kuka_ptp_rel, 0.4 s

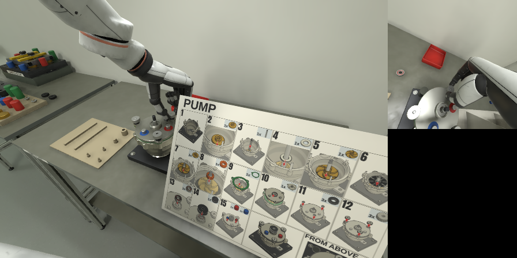R joints -2 9 126 -64 29 77, 594 -39 999, 0 0 -100, 82 -57 0, 6, tips 21 47 176, 22 87 178, 9 62 97, -14 57 86, -30 57 78. Torso joints 586. Camera 136 -216 1321, 76 17 -63, 18 -98 -5

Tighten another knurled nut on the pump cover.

PTP_REL {A1 -5.36, A2 5.14, A3 -6.75, A4 -1.75, A5 21.11, A6 13.29}
GRIP(0.0)
SET_middle({middle_x 0.1, middle_y 0.1, middle_z -5.1})
SET_ring({ring_x 0.1, ring_y 0.8, ring_z -4.9})
SET_little({little_x -0.7, little_y 1.8, little_z -5.0})
